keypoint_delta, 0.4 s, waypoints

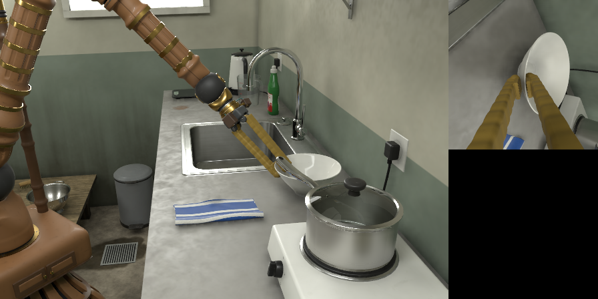R 155 512 1102, 64 69 -34, 61 -73 -32, 8. Camera 578, -1 38 93, 100 3 0

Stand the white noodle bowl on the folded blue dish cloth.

R498459501507491497497503502
